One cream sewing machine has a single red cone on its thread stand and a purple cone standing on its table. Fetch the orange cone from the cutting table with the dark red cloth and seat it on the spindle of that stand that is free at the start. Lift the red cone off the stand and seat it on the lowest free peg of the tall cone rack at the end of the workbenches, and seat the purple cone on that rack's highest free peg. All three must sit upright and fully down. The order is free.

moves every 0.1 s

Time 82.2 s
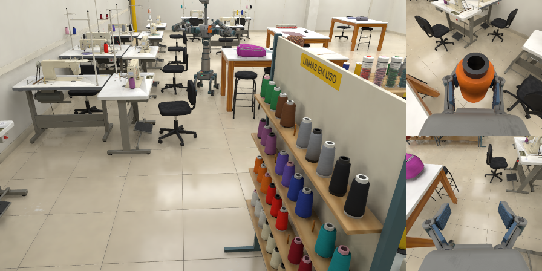C525 R446664999524542412403500474096e378678999 L528664999436542436430500571051e630686999

B576499500
B576499500
B575499499
B574499499
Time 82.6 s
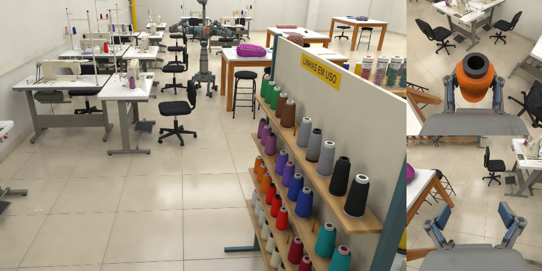C525 R437664999523542412403500474096e369678999 L519664999435542436430500571051e621686999

B573499500
B572499500
B570499500
B568499500
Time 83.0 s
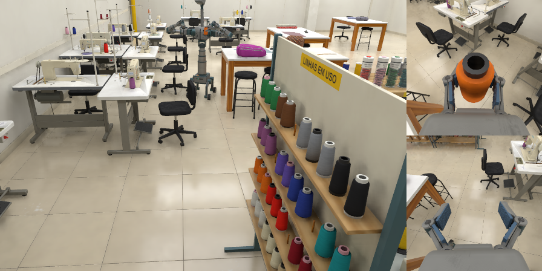C525 R429664999523542412403500474096e361678999 L511664999435542436430500571051e613686999

B565499500
B562499500
B559499500
B555499500
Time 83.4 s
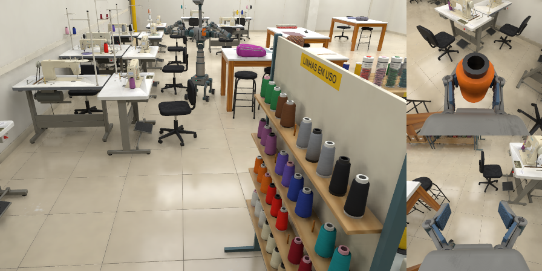C525 R422664999523542412403500474096e353678999 L504664999435542436430500571051e606686999

B552499500
B548500500
B544500500
B539499500
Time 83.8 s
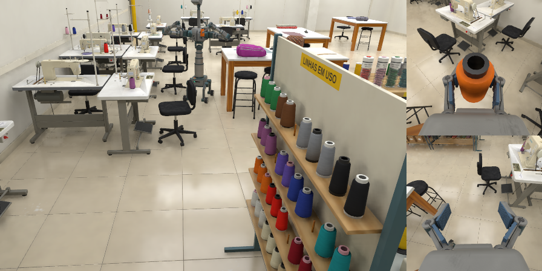C525 R416664999523542412403500474096e348678999 L499664999435542436430500571051e600686999

B535499500
B531500500
B526500499
B521500499
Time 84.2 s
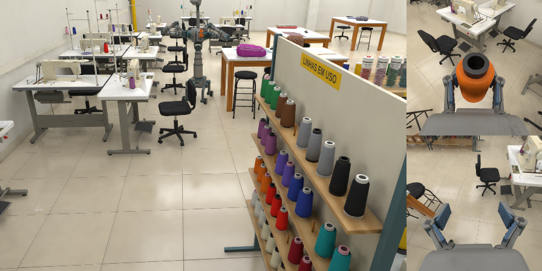C525 R413664999523542412403500474096e344678999 L495664999435542436430500571051e596686999

B516500500
B511500500
hold
B503499500
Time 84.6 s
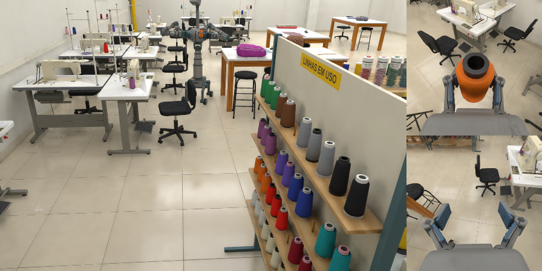C525 R412664999523542412403500474096e343678999 L494664999435542436430500571051e595686999

B505496500
B511492500
B517488501
B523484501
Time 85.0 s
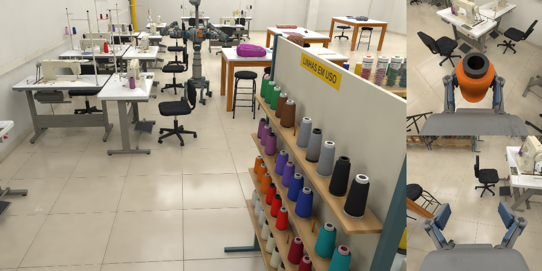C525 R408664999523542412403500474096e339678999 L490664999435542436430500571051e591686999

B528480500
B533477500
B538474500
B543471500
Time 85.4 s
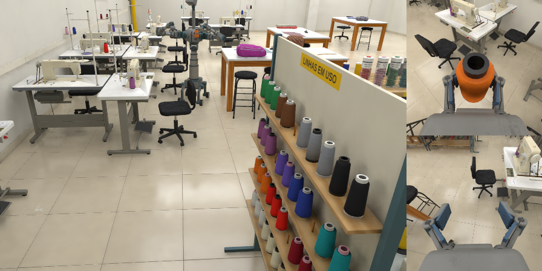C525 R393664999523542412403500474096e326678999 L476664999435542436430500571051e578686999

B547468501
B551465501
B554463500
B556461500
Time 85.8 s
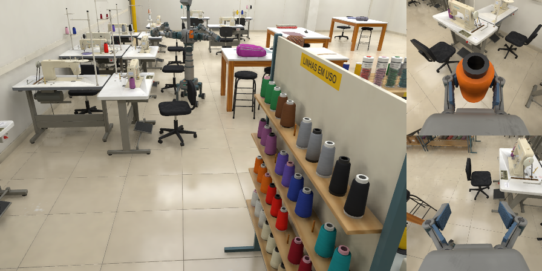C525 R373664999523542412403500474096e306678999 L455664999435542436430500571051e558686999

B558460500
B559459501
B560458501
B561458500
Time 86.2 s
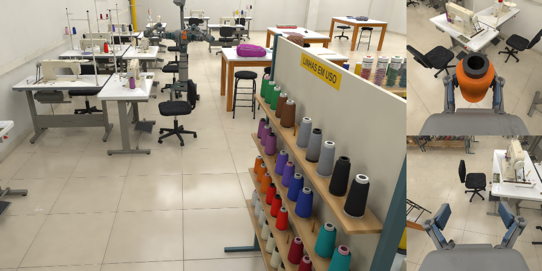C525 R350664999524542413403500474096e283678999 L432664999436542436429500571051e535686999

B561458500
B559459501
B558460501
B556462500
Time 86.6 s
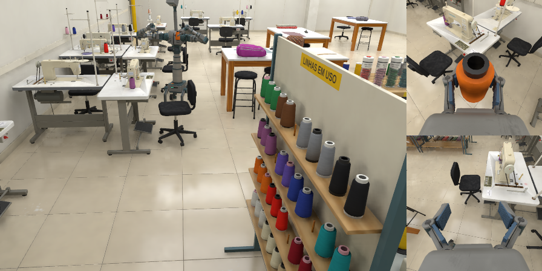C525 R326664999524542413404500474096e259678999 L408664999436542436429500571051e512686999

B553464500
B550466500
B546468500
B542471501
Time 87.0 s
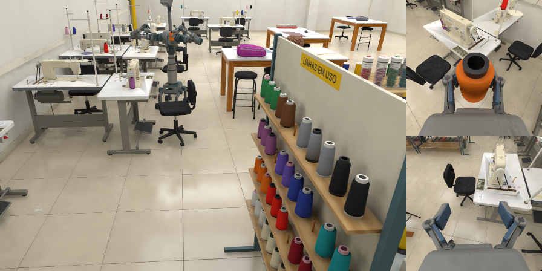C525 R307664999524542413404500474096e239678999 L389664999436542436429500571051e492686999

B537474501
B533477500
B527481500
B522485500
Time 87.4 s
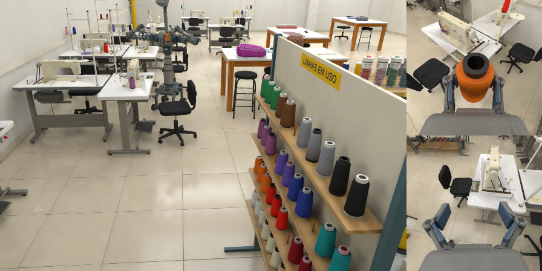C525 R294664999524542413404500474096e226678999 L376664999436542436429500571051e479686999

B516489500
B510493500
B505496500
B503495501
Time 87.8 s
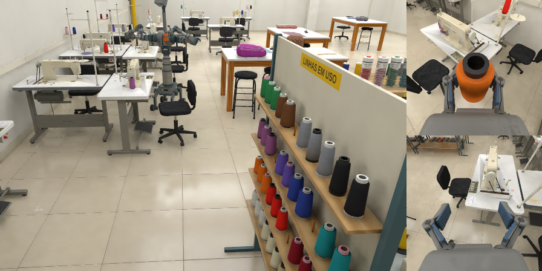C525 R291664999524542413404500474096e222678999 L373664999436542436429500571051e475686999

B503490502
B506481504
B510471506
B513463507
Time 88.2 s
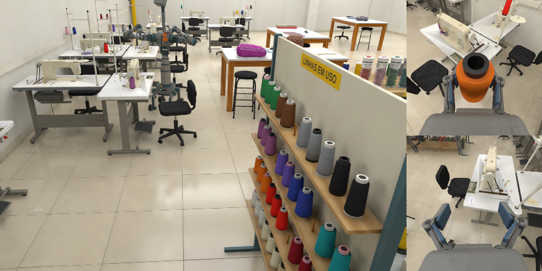C525 R285663999525543413404499472096e214678999 L368664999436542435428499570051e467686999

B515456508
B518450510
B520445511
B521441512
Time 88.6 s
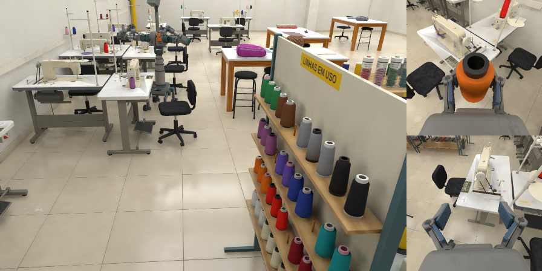C525 R262664999528542414405500470096e192679999 L346664999439542433426500568051e446686999

B523438512
B524436513
B524434513
B524434513
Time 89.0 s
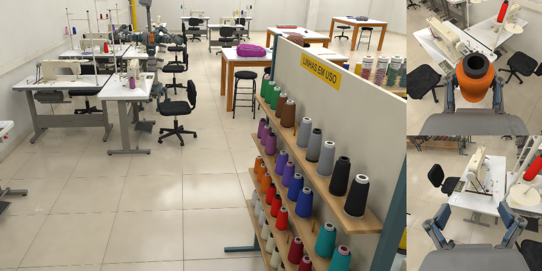C525 R238664999531542415406500466096e164678999 L321664999441542431424500565051e421686999

B524435513
B523437512
B521440512
B520445511
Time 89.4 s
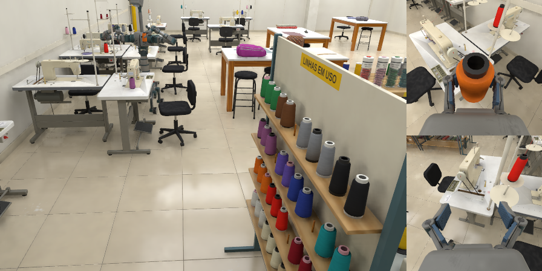C525 R213664999534542416407500462096e137678999 L298664999444542429421500562051e396686999

B518451510
B516458508
B513465507
B510472505
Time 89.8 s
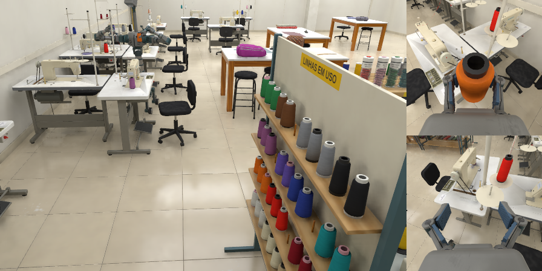C525 R198664999536542417408500460096e119678999 L282664999446542427420500560051e379686999

B506480504
B503489502
hold
hold
